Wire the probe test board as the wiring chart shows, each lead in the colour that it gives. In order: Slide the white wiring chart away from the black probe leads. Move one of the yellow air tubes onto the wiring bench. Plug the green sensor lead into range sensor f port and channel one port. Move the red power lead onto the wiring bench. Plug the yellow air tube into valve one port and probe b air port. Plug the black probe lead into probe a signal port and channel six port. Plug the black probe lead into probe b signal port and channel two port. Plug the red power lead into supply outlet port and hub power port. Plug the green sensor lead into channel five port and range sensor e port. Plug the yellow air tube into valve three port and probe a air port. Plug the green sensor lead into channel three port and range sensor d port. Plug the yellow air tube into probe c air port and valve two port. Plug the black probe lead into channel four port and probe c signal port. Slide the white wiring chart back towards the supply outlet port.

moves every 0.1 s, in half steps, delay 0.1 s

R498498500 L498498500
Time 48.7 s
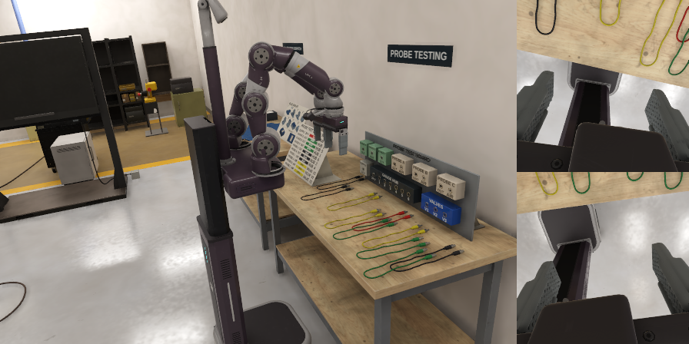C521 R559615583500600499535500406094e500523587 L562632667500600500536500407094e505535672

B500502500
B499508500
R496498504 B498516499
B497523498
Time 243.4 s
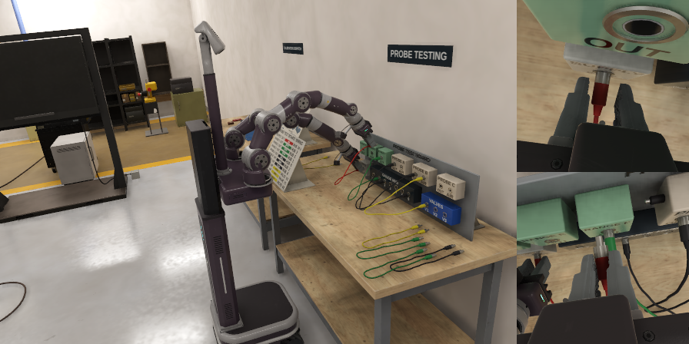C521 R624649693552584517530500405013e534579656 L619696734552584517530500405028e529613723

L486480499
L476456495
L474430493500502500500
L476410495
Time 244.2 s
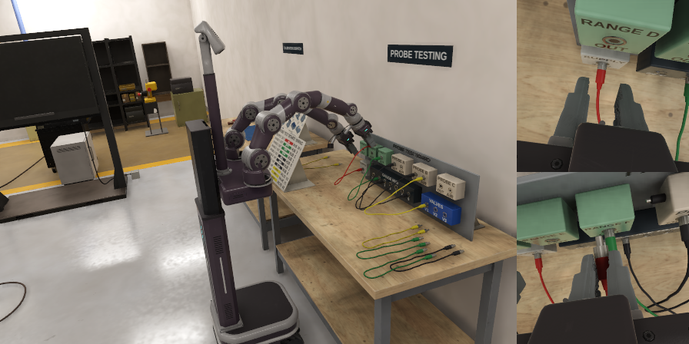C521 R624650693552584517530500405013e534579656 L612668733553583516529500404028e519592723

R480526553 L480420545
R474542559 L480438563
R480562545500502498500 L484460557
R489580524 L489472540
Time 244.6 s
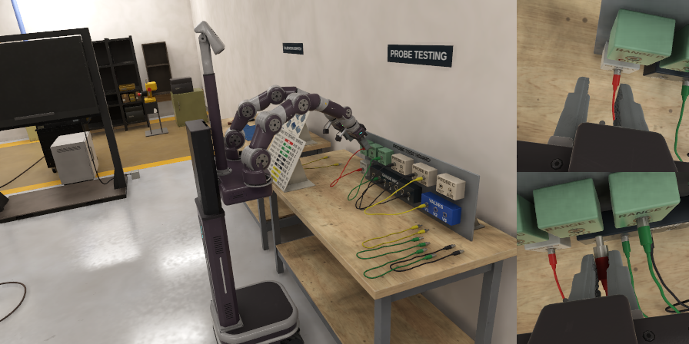C521 R620657704552584516530500405013e534583662 L608652743553584516529500404028e512582727

R494582510 L495484520
R496576502
R498558498
R498536498
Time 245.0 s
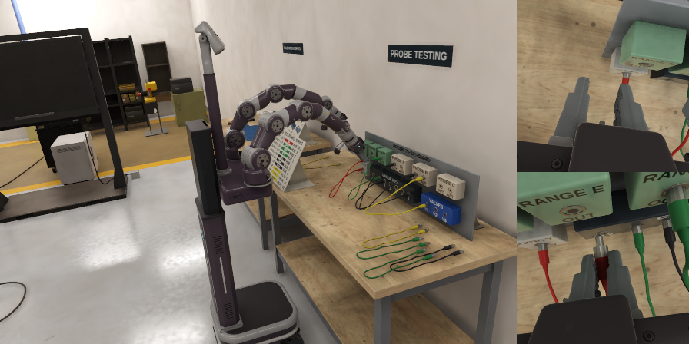C521 R619675707552584516529500404013e537591666 L607650747552584516529500404028e511580730

R496518498 L496498500
R496504500
hold
hold
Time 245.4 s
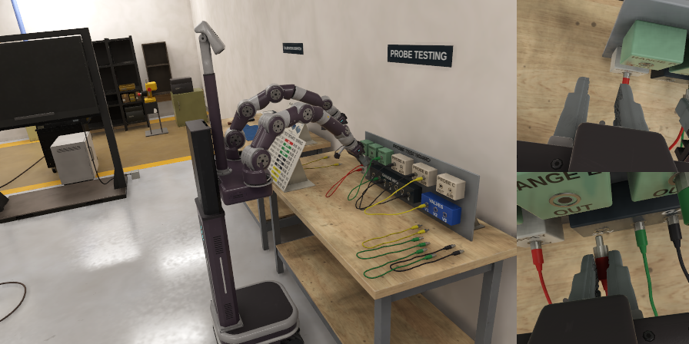C521 R619679707553584516529500404013e538594667 L607650747552584516529500404028e511580730

R502520500
R504544500
R504560500
R506566502500498500500
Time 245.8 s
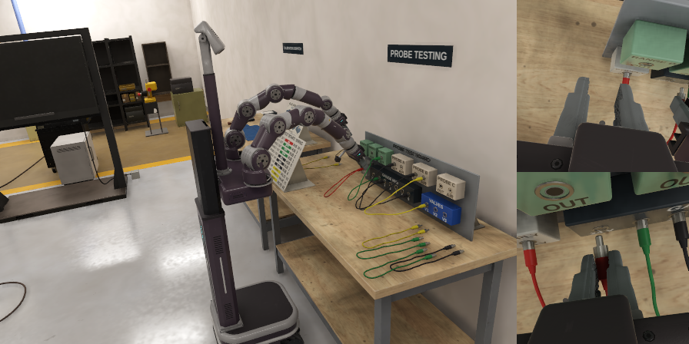C521 R620686707552584516529500404013e539598668 L607650747552584516529500404028e511580730

R510552504
R512530504
R512512504
R514500503
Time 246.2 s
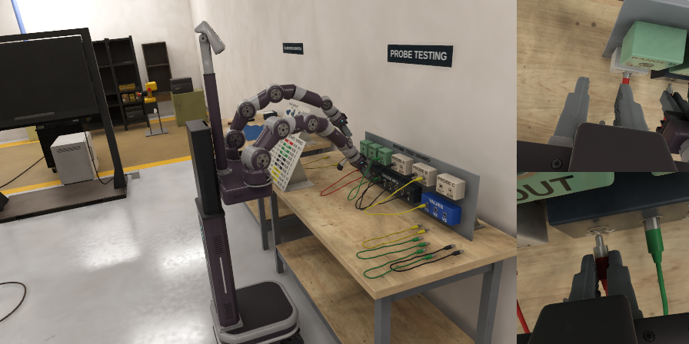C521 R622696708552584516530500405013e543607669 L607650747552584516529500404028e511580730

R514496503
R512498504
R510498502
hold
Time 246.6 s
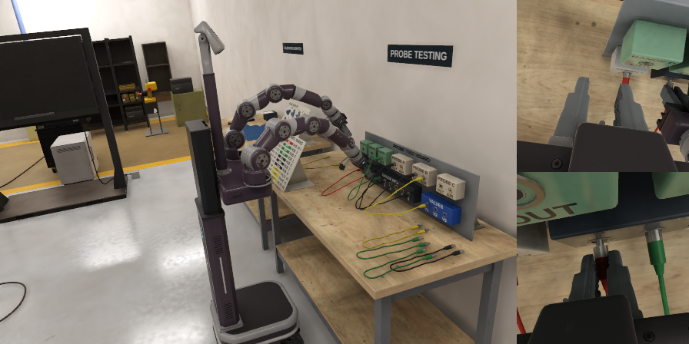C521 R625696709552584516530500405013e545610670 L607650747552584516529500404028e511580730

hold
hold
R512498504
R518498505
R524498507
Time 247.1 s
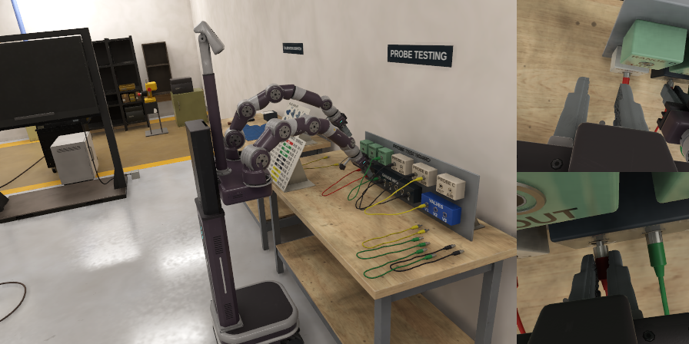C521 R625696709551584516530500405013e546610670 L607650747552584516529500404028e511580730

R526498507
R522496505
R520496505
R514496503
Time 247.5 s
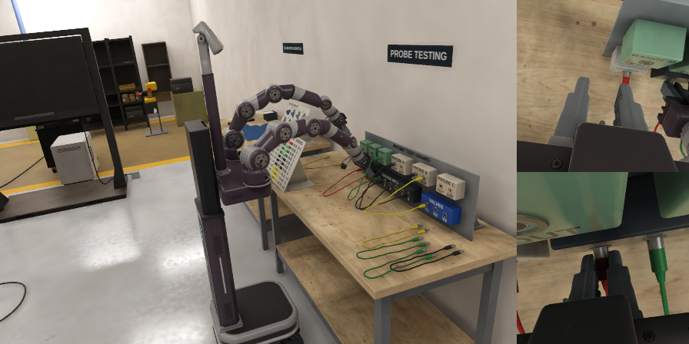C521 R627696710550585515530500405013e547613671 L606650747552584516529500404028e511580730

R506496500
R500496498
R496496498
hold
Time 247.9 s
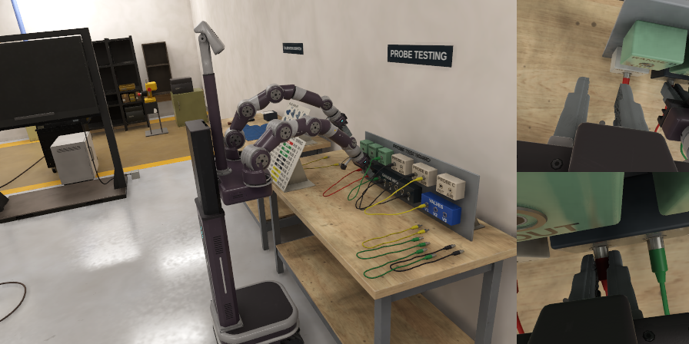C521 R626696710551584516530500405013e546611670 L607650747552584516529500404028e511580730

hold
hold
hold
R496496498500500500515
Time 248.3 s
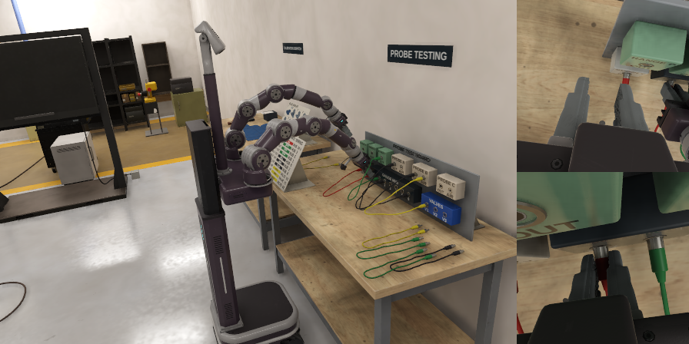C521 R626696710552584516530500405013e546611670 L607650747552584516529500404028e511580730

hold
hold
hold
R494490498
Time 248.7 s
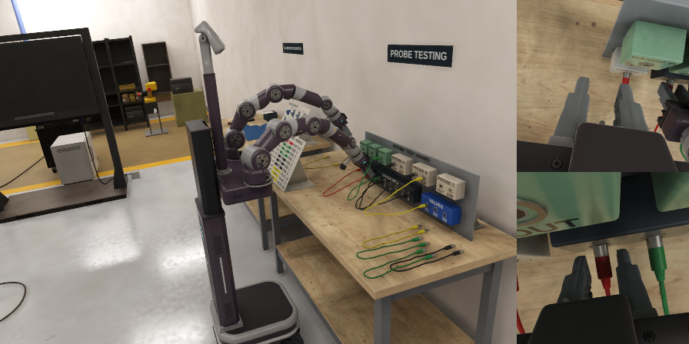C521 R626696710552584516530500405028e546610670 L607650747552584516529500404028e511580730

R486474495
R478452491
R476432491500502500500
R478418491500502500500
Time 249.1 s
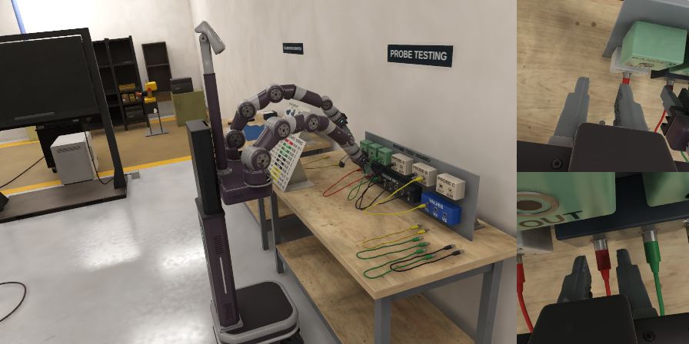C521 R624690709552584516530500405028e543604669 L607650747552584516529500404028e511580730

R482410493
R486408493
R486408493
R486410495
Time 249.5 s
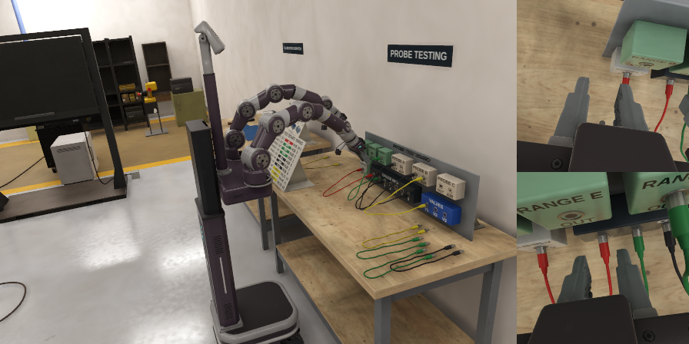C521 R620672707553584516530500404028e537591666 L607650747552584516529500404028e511580730

R492414502
R496428506
R500446508
R500468506
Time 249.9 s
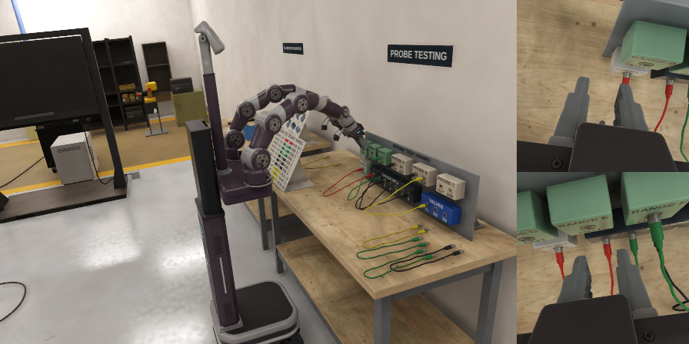C521 R618654707552584516529500404028e533582663 L607650747552584516529500404028e511580730

hold
hold
hold
B500498500
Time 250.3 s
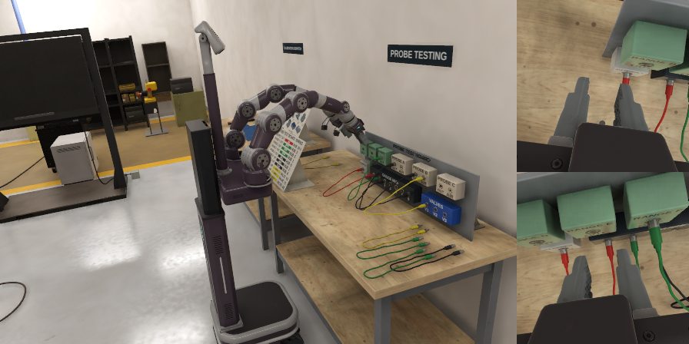C521 R619650708552584516529500404028e532581664 L607650747552584516529500404028e511580730

B499493500
B499485500
B498477500
B497470499
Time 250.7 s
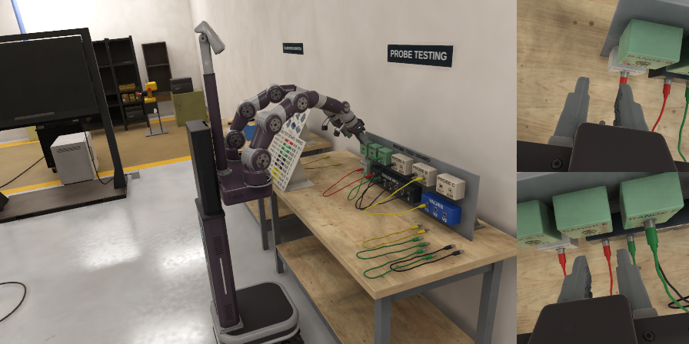C521 R619650705552584515529499404028e533581660 L608650745552584516529500404028e512580726

B496463499
B496456500
B496450500
R500498496 B495445499
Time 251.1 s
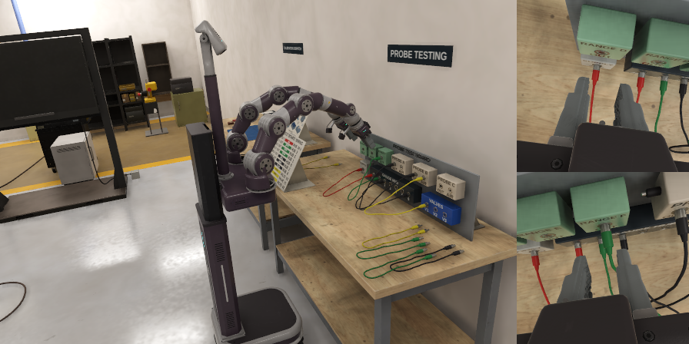C521 R623650689552584516529500404028e536581644 L611650728552584516529500404028e515580710

B494440499
B494438499
B494434499
B494432499
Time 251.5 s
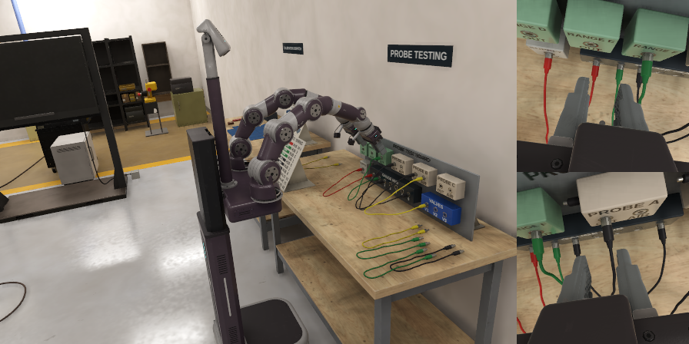C521 R628650663552584515529500404028e542581619 L617650702552584516529500404028e521580685

B494430500
B494430500
B494431499
B494433499
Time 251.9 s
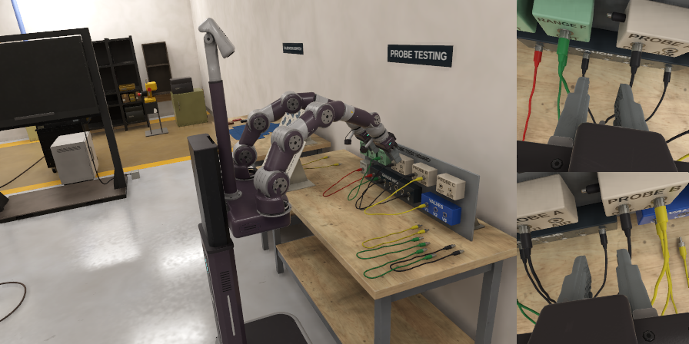C521 R635650632552584515529500404028e548581589 L623650672552584516529500404028e527580655

B494436499
B494439499
B495443499
B495447500
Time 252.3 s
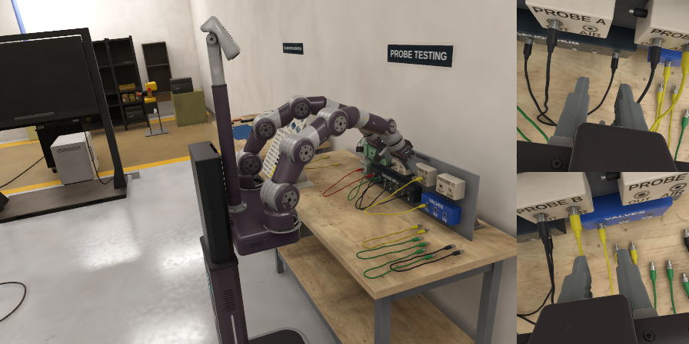C521 R641650603552584516529500404028e554581560 L630650643552584516529500404028e533580626

B496453500
B496460499
B497467499
B498474500
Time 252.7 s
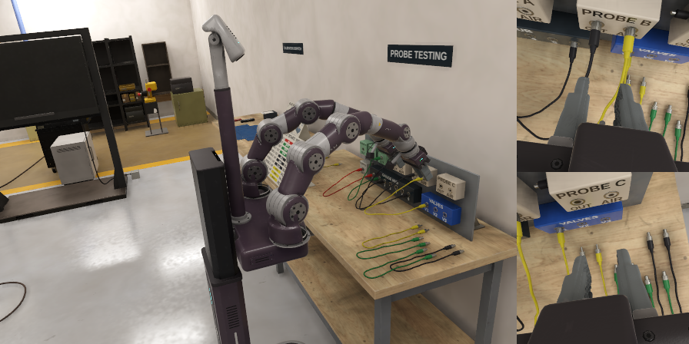C521 R645650582552584516528500404028e558581539 L634650621552584516528500404028e538580605

B498481500
B499489500
hold
hold
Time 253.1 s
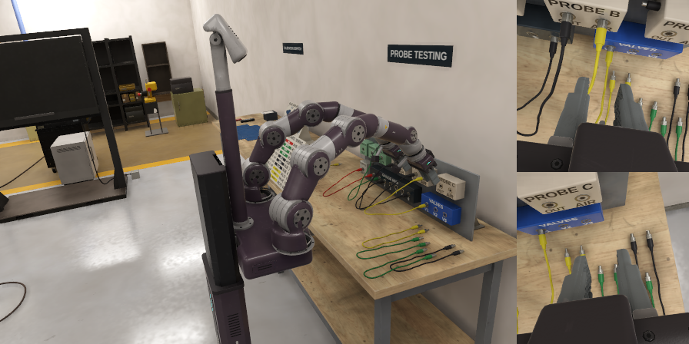C521 R647650573552584515528500404028e560581530 L636650613552584516528500404028e540580597

R490520502 L484504503500492500500
R482546495500502500500 L474508497500486500500
R473568489500504500500 L472508493500486500500
R467586489500504500500 L476506495500488500500
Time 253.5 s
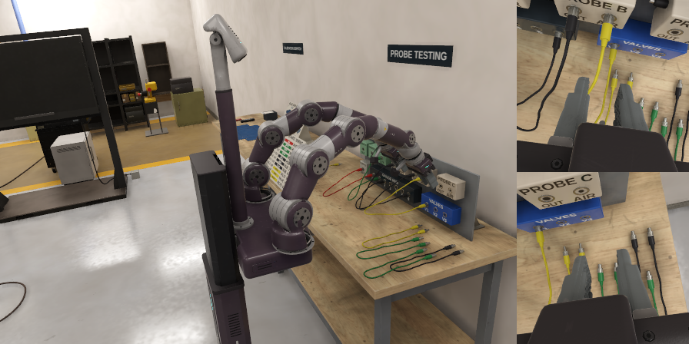C521 R645655573552584515528500404028e560582531 L633651613551584518534500406028e538579596

R468594491500504500500 L486504499500492500500
R470596491500504500500
R470598491500504500500
R469598489 L498498498
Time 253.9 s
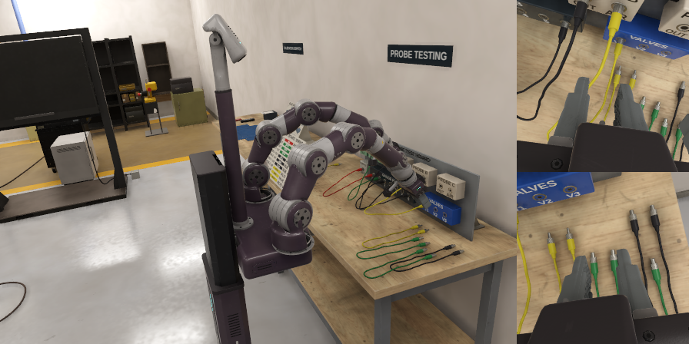C521 R639676571553584513525500403028e560589533 L630652613551584521539500408028e537578595

R471594489500502498500
R474586491
R480566493500502500500
R486544495
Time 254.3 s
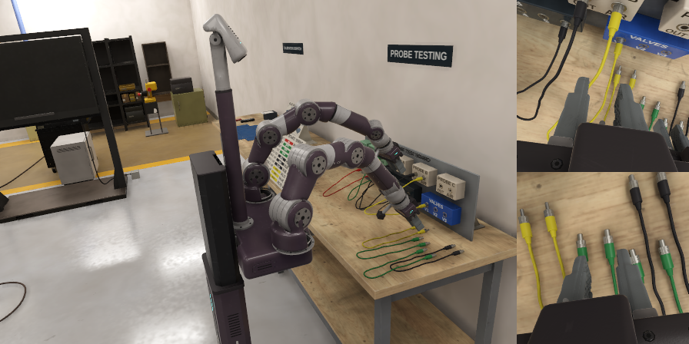C521 R633697570553584512523499403028e560602534 L630652613550584521539500408028e537578595

R492522496
hold
hold
hold
hold
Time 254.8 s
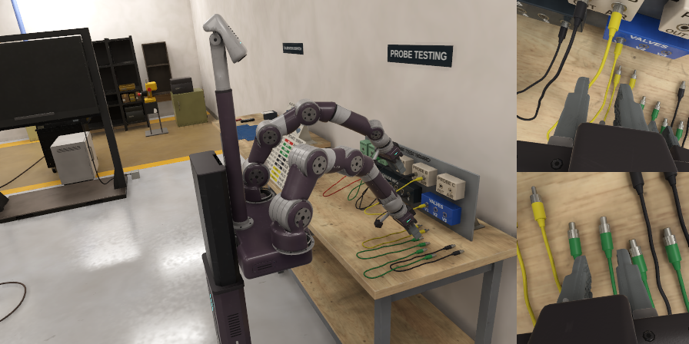C521 R632703569553584512523500403028e559607534 L630652613550584521539500408028e537578595

hold
R500498498
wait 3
R508510500502502500500
R520522501
R528530501
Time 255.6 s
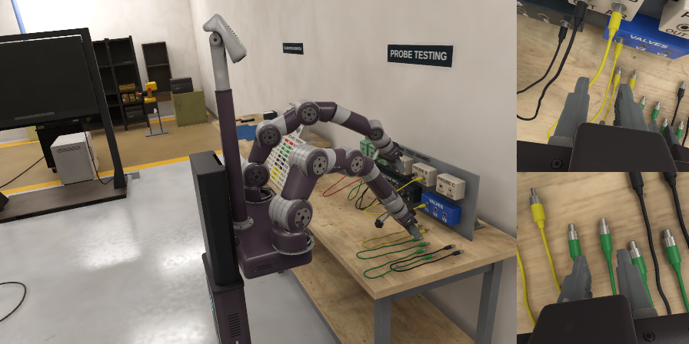C521 R633704569553584512522500402028e560608534 L630652613550584521539500408028e537578595

R530534501500500498500
R520528501
R512520501
R506516502
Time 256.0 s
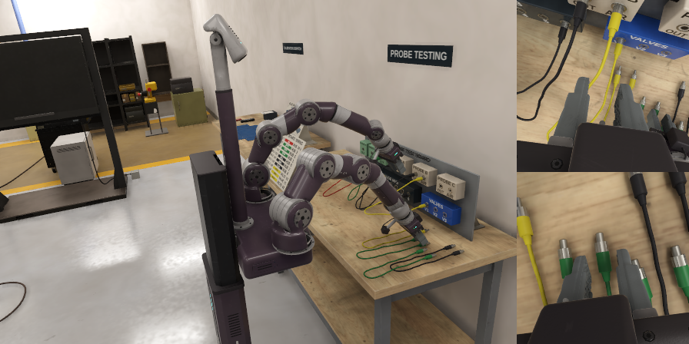C521 R639711569553584512522500402028e565615535 L630652613550584521539500408028e537578595

R500512500
R498506500
R498506500
R498504500
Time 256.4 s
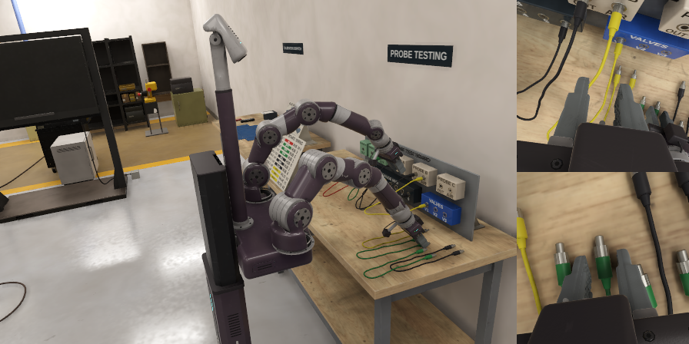C521 R640714570553584512522500402028e566619536 L630652613550584521539500408028e536578595

R498502498
hold
hold
hold
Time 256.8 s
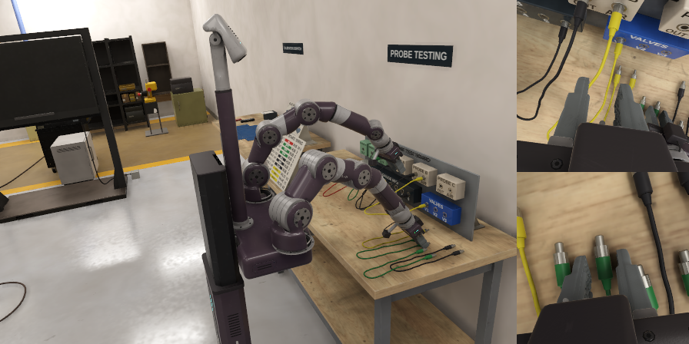C521 R640715570554584512522500402028e566620536 L630652613550584521539500408028e537578595

R498500498500500500472
hold
hold
hold
R498488498
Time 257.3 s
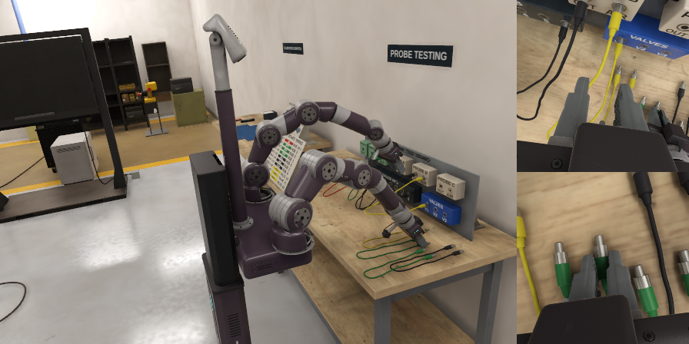C521 R640715570554584512522500402013e566620536 L630652613550584521539500408028e537578595

R498466498
R500444490500504500500 L498504490
R501434470500508500500 L497516474
R505436444500514500500 L498532456
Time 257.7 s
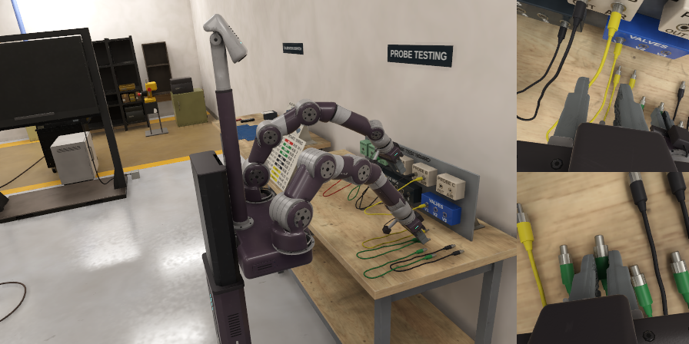C521 R640709569554584512521500402013e565614535 L630653612550584521539500408028e537578594

R510446419500522502500 L499544438500502500500
R514452405500526502500 L501552426
R511454401498528500500 L500554422
R509456401498528500500 L500554424500502500500
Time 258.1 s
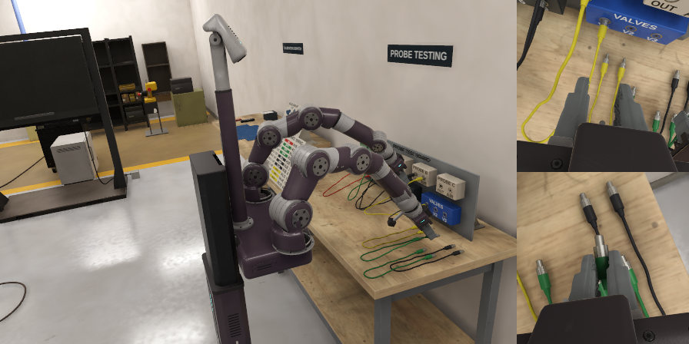C521 R642697553555584505507501400013e564603527 L631662600550584521539500408028e539582589

R510456407498526500500 L499556426
R508464422498522500500 L493560432
R505474444500516500500 L483570443
R502482466500510500500 L474574459498502500500
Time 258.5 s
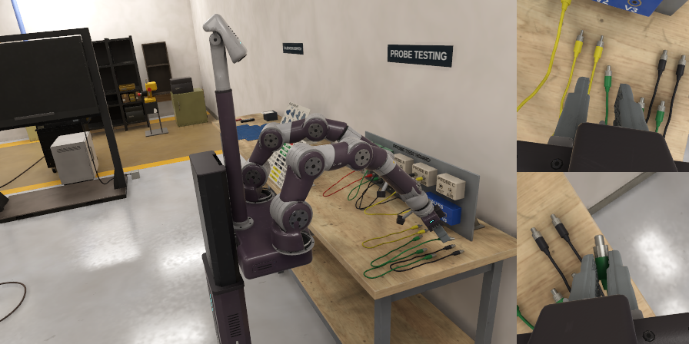C521 R644688534554584494488501401013e562596519 L631676583550584521538500408028e543591580

L467574475
L467564487
L474546493
L484526497
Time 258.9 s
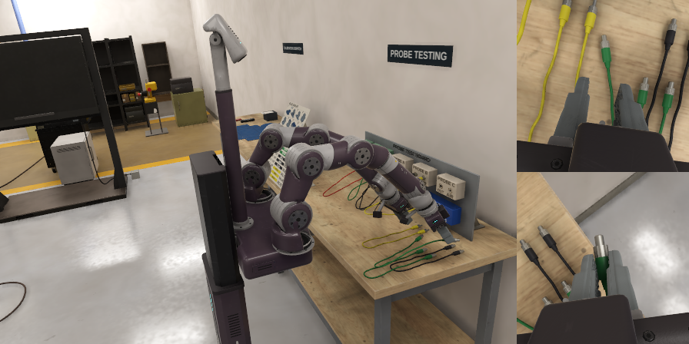C521 R645686529554584492484501401013e562594517 L625692577550584520538500407028e543599577

hold
L496500500
hold
hold
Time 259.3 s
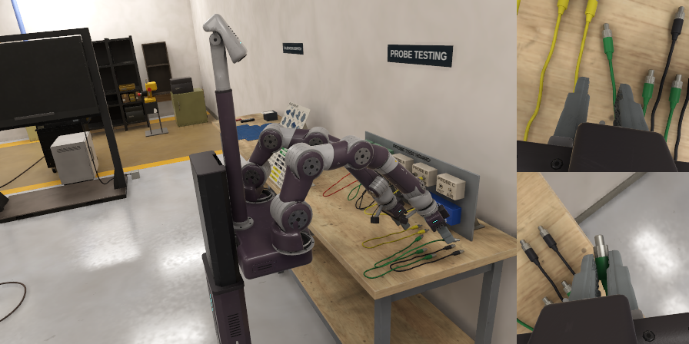C521 R645686529554584492484501401013e562594517 L623695576550584520537500407028e543601576

hold
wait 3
L510508506500494500500
L524518509500488500500
R498498502 L533526511500484500500
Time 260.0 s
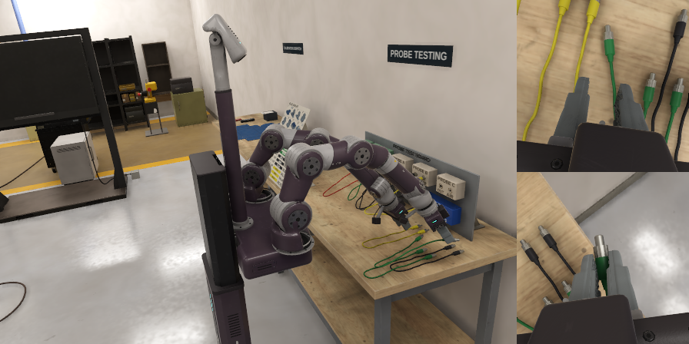C521 R645686529554584492484501401013e562594517 L625697577549584522540500409028e544602576

L537530512502482498500
L539532512502480498500
L539532510500480498500
L537532512500482498500
